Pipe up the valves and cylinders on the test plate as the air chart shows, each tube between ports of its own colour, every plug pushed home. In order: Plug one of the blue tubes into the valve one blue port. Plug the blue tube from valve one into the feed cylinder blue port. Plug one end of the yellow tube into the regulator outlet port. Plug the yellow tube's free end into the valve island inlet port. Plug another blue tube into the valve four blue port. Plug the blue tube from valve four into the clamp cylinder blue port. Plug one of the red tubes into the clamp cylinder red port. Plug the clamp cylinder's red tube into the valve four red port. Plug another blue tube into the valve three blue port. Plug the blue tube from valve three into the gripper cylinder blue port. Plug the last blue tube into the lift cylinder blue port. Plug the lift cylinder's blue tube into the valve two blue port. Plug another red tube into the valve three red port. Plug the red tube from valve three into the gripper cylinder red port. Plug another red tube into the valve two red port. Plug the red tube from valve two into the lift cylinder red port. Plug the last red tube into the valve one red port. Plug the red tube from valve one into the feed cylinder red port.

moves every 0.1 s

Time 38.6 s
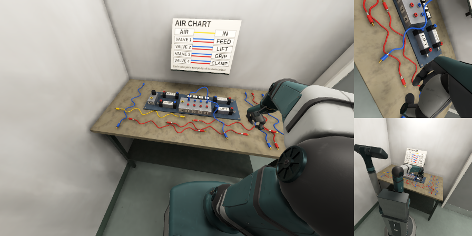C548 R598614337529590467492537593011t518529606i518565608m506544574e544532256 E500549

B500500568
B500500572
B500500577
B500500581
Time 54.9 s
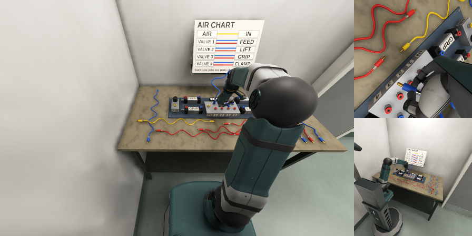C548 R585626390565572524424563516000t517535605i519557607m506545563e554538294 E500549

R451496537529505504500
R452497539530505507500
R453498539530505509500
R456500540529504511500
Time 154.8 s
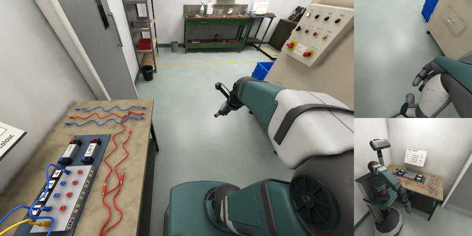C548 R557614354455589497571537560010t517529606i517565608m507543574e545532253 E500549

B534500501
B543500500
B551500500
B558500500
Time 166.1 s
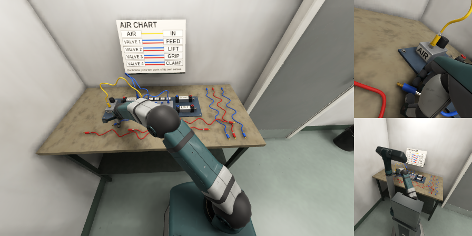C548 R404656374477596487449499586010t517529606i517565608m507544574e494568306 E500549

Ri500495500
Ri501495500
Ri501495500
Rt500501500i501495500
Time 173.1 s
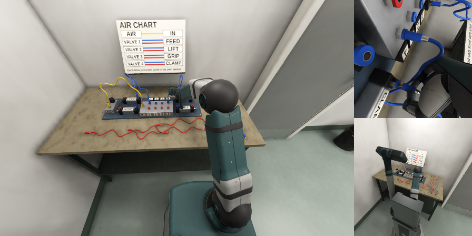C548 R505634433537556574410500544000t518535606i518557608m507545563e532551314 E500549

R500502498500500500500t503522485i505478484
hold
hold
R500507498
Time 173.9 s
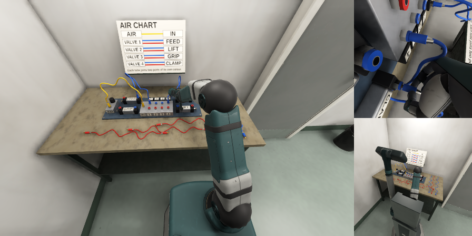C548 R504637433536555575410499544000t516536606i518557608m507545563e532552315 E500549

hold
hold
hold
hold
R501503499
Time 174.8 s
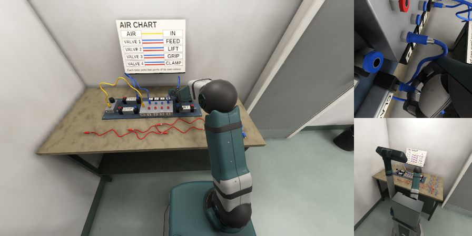C548 R504636433537556574410500544001t517535606i518557608m507545563e532552314 E500549

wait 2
Rt503522485i505478484
Rt502514491i503486490m500499503
Rt500502498i500500497m500498507
Rt500494501i499508499m499500508
Rt500493502i499509500m499500506
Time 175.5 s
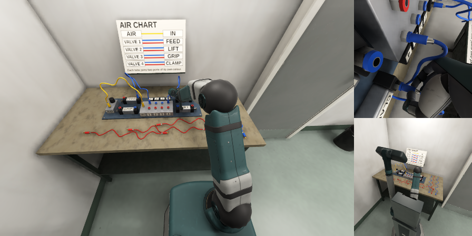C548 R504636433537556574410500544002t518534606i518559607m507543569e532552314 E500549

R501499500t500493502i499508500m500500505
Rt500497499i500503500m500500502
Rt500500499m500500502
Rt500501499i500499500
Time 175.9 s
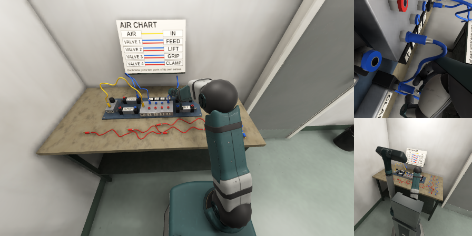C548 R504636433537556574410500544011t518528607i518566607m506543573e532552314 E500549

R501501500
Rm500501501
hold
Rm500501501
hold
R500501500i500499501m500500502
R499500498t500499500i500500501
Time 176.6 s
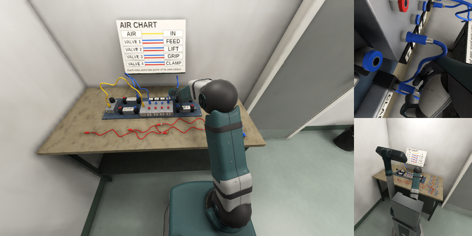C548 R504636432537556574410500544011t518529607i518565608m506544574e532552314 E500549

R495498490500499500500
R491493481500498500500m500500499
R488486475500497499500i500501500m500500499
R488480473501496500500
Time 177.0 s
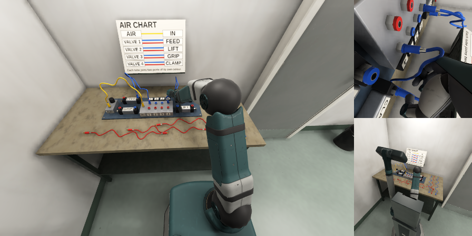C549 R501634426535557575409500542012t517528607i518565608m506544575e532548309 E500549

R491478471
R498479469499500503500i500500499
R511483465495505509500
R518489461490511515500
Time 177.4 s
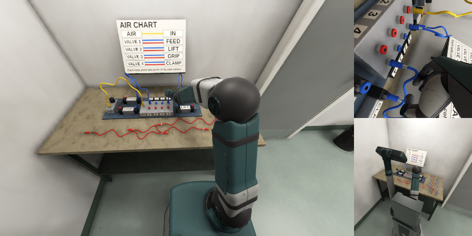C548 R499626415532558575409498541012t517528607i518566608m506544575e535540297 E500549

R517496460486515520500
R510503463483517524500
R500510467482518525500
R491513470481518525500
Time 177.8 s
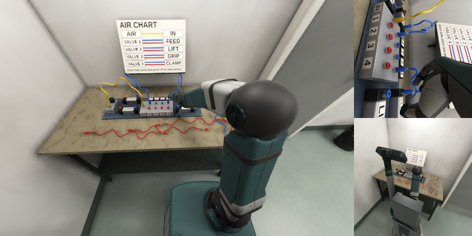C548 R504627397523582552425481563012t517528607i518566607m506544575e539536286 E500549

R484514473481518525500
R479515475481518524500
R474515476481518524500
R470516477481519524500
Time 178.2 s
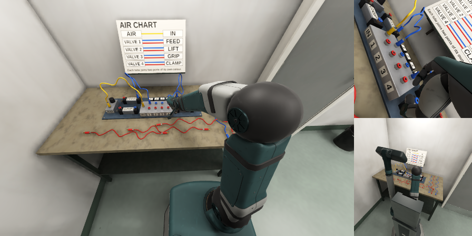C548 R495634385501597524452479585012t517528607i518566607m506544575e538535284 E500549

R467517478481520523500
R467519478482520522500
R468521479484519520500
R472521482487516517500
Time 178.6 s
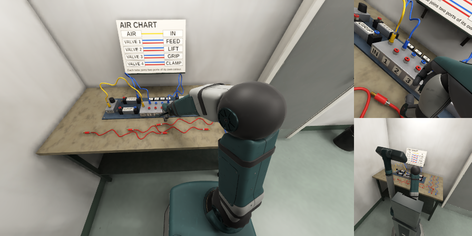C548 R482641376474597503482492598012t517528607i518566607m506544575e534536287 E500549

R481521489491510511500
R489518494496505506500
R495511497
hold
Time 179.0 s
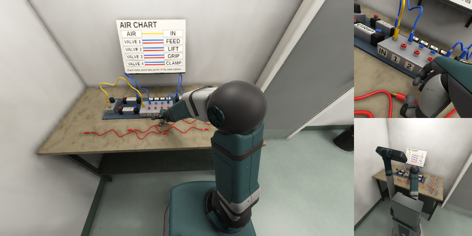C548 R476648372464593498493499600012t517528607i518566607m506544575e531538290 E500549

R500500500499500500500
R500500500
R500500500500500500500
hold
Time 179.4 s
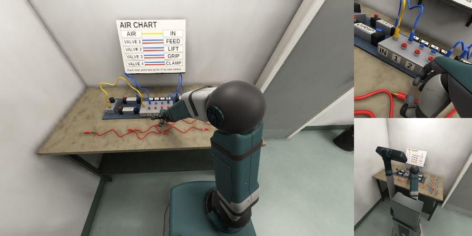C548 R476648372464593498493500600012t517528607i518566607m506544575e531538290 E500549

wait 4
R499500500
hold
hold
hold
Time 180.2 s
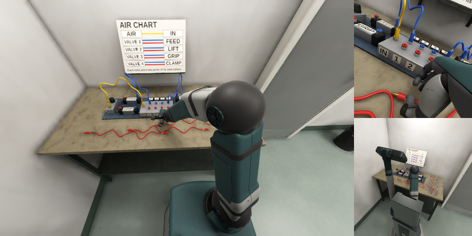C548 R476648372464593498492499600012t517528607i518566607m506544575e531538291 E500549

R500507499499501501500
R500514499
R499518499499501501500
R499517500499501501500
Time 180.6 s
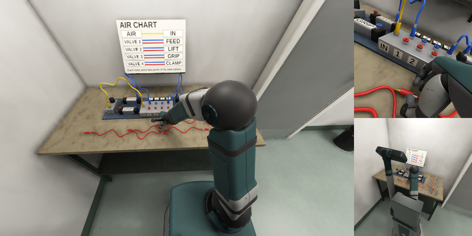C548 R475653372463593498494500600012t517528607i518566607m506544575e529540293 E500549

R499514499
R499510500
hold
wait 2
Rt500505500i500496500
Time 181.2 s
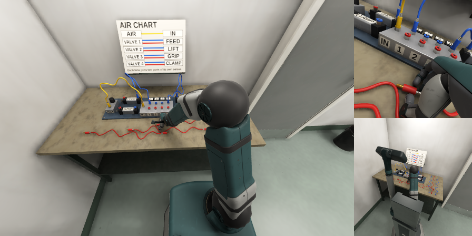C548 R475657372463593497494501600012t518528606i518566607m506544575e527541296 E500549

hold
Ri500496500
Ri501496500
Ri500496501
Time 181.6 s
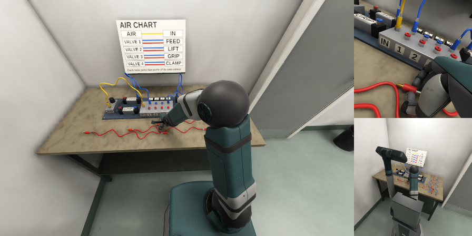C548 R475657372463593497494501600005t518533606i518562607m506544574e527541296 E500549

Rt499498501i500496501
Rt499496500i500496500
Rt500506497i501494497m500500498
Rt502516492i503487491m500500497
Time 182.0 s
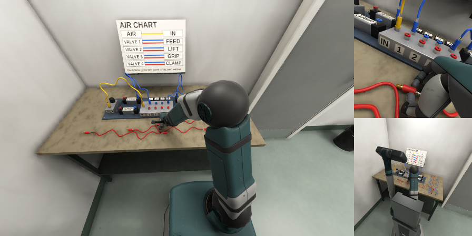C548 R475657372463593497494501600004t518531606i519557607m506544574e527541296 E500549

Rt503523488i504483488m500500497
Rm500500497
Rt501517491i503485491m500500497
Rt500513494i502488494m500500497
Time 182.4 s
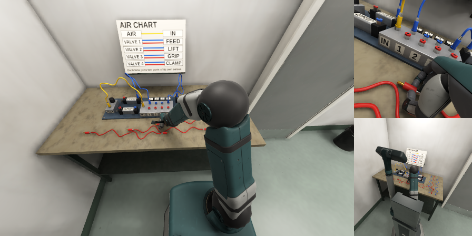C548 R475657372463593497494501600000t519535605i519557606m506544570e527541296 E500549

Rt500508496i502491496m500500497
Rt500510494i500489494m500500497
Rt501513493i499487493m500500497
R500497500t502515491i503485491m500500497
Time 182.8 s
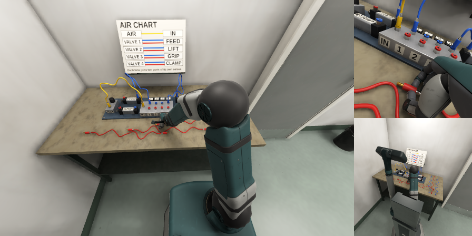C548 R475657372463593497494501600001t518535606i519557607m506544566e527541296 E500549

R500490500t502517490i504484490m500500497
R500482500
R500476499t501513493i502488493m500501498
R500476500t501509496i502492496m500501498
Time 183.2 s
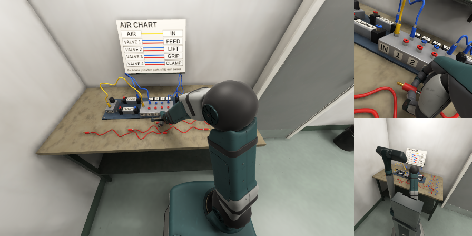C548 R475651372463593497494501600001t518535606i520557607m506544563e530539292 E500549

R500480500
R500487500t501509495
R500493500
hold
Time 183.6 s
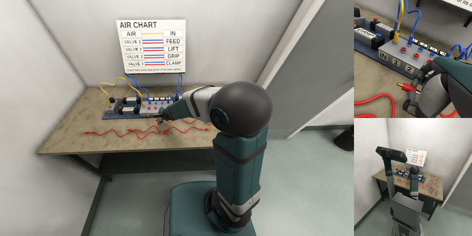C548 R475645372463593497494501600001t518535606i520557607m506545562e532537288 E500549

hold
hold
R505492502502498498500
R512484506505496495500
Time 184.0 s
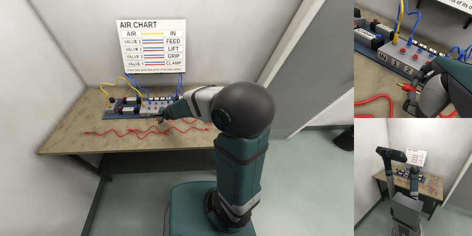C548 R476643372465594498493499600001t518535606i520557607m506545562e532537288 E500549

R525482513509492490500
R535485519512488485500
R542489525515486482500t502510495i500491495m500500501
R545491527516486480500t502513493i501489493
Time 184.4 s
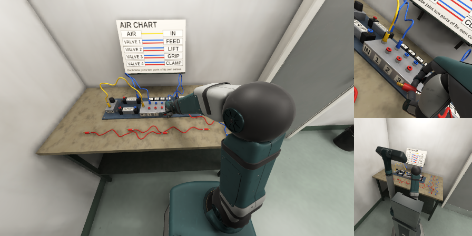C548 R488638380481598509477487597001t518535606i519557607m506545562e537536285 E500549

R545493529516486478500t502515492i502487492
R544493531516486477500t502517490i503485491
R543493533516486476500t503519488i504483489
R541491535517486475500t503520487i504481487
